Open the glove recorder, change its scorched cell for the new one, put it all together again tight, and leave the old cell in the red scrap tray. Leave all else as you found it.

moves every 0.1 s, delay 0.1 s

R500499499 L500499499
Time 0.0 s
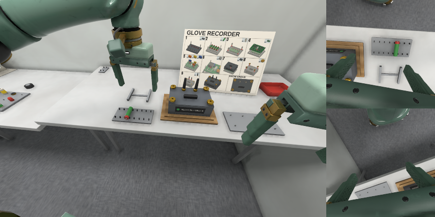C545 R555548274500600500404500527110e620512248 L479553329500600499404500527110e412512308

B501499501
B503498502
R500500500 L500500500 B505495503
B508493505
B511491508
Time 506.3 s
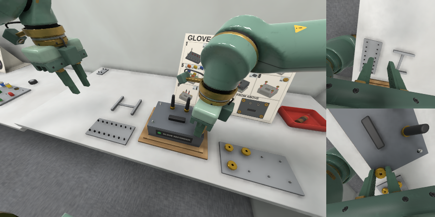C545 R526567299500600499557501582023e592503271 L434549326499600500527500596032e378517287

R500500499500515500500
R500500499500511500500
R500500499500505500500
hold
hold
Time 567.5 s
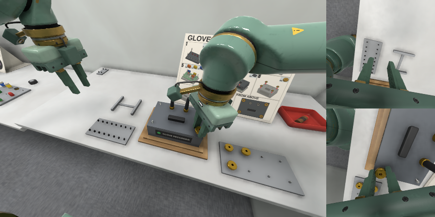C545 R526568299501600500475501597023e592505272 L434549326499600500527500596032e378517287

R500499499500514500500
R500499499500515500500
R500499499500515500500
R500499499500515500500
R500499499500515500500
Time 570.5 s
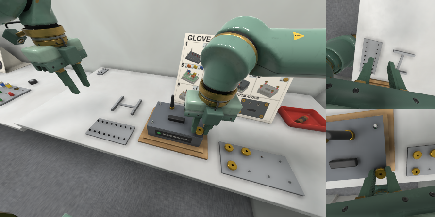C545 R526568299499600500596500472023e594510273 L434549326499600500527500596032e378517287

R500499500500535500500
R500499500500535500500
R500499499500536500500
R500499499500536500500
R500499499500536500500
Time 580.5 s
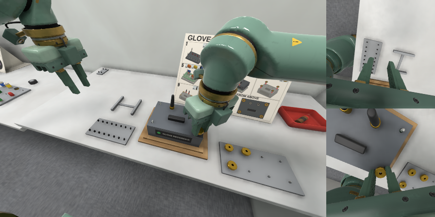C545 R526568299500600499597500526023e594516275 L434549326499600500527500596032e378517287

R500499499500539500500
R500499499500538500500
R500499499500538500500
R500499499500539500500
R500499499500539500500
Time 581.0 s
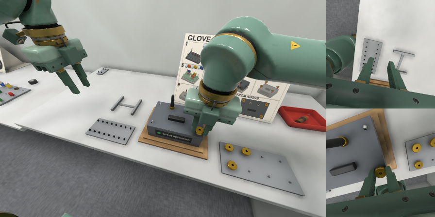C545 R526568299500600499592500460023e594519276 L434549326500600500527500596032e378517287

R500499499500539500500
R500499499500539500500
R500499499500538500500
R500499499500538500500
R500499499501539500500
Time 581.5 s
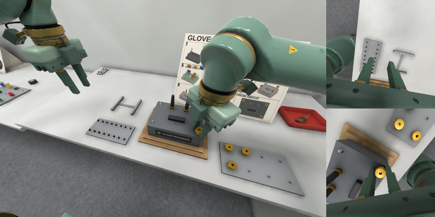C545 R526568299499600500540500408023e594523277 L434549326500600500527500596032e378517287

R500499499501539500500
R500499499500539500500
R500500500500539500500
R500500499500539500500
R500499499500538500500
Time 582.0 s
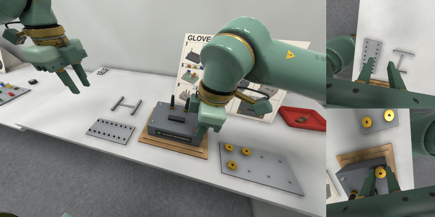C545 R526568299500600501459501409023e593528278 L434549326500600500527500596032e378517287

R500499499500538500500
R500499499500535500500
R500499499500521500500
hold
hold
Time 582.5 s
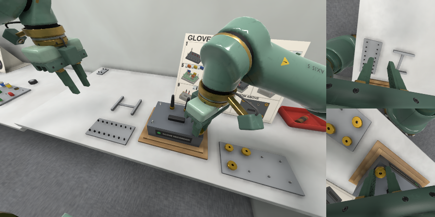C545 R526568299501600501417501444023e592534280 L434549326499600500527500596032e378517287

R500499499500500500515
R500499499500500500514
hold
hold
hold
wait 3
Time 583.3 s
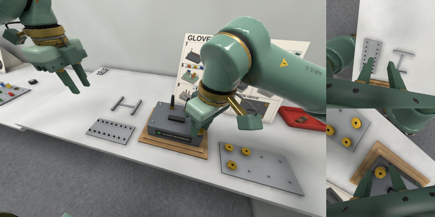C545 R526568299501600501417501444037e592535280 L434549326499600500527500596032e378517287

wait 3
R500500499500497500500
R500500500500486500500
R500499500500475500500
R500499499500470500500
R500499499500470500500
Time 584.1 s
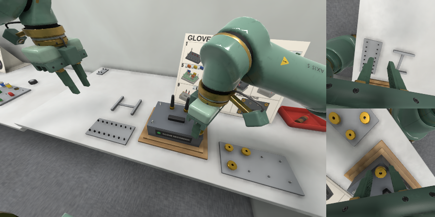C545 R526568299500600501435501424037e592533279 L434549326499600500527500596032e378517287

R500499499500470500500
R500500499500470500500
R500500499500470500500
R500499499500470500500
R500499500500470500500
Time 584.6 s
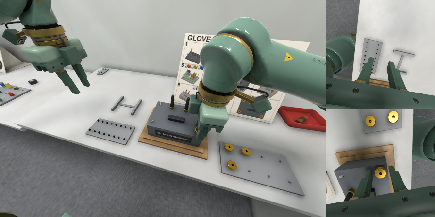C545 R526568299500600501494501400037e593528278 L434549326499600500527500596032e378517287

R500499500500470500500
R500499500500471500500
R500499500500471500500
R500500499500470500500
R500499499500470500500
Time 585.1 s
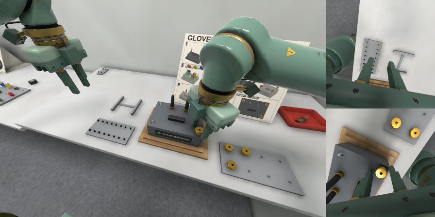C545 R526568299500600500544500410037e594524278 L434549326499600500527500596032e378517287

R500499499500470500500
R500499499500470501500
R500500500500470501500
R500500499500470500500
R500499499501470500500
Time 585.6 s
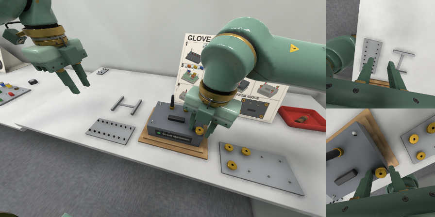C545 R526568299499600500586501449037e594521277 L434549326499600500527500596032e378517287

R500499499501470500500
R500500499500470500500
R500499499500470500500
R500499500500471500500
R500500500500471500500
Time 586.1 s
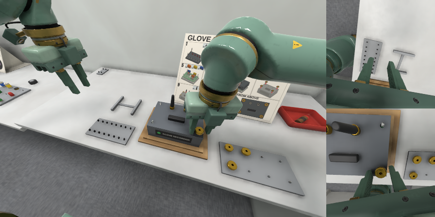C545 R526568299499600500600501505037e595518275 L434549326499600500527500596032e378517287

R500499500500470500500
R500499499500470500500
R500499499500473500500
R500499499500484500500
hold
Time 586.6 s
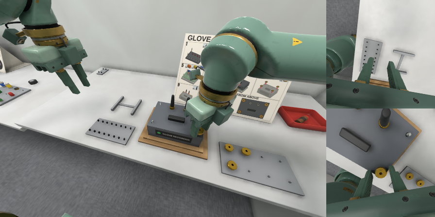C545 R526568299500600499584501555037e594515275 L434549326499600500527500596032e378517287

hold
R500500500
hold
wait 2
R500499499500500500496
hold
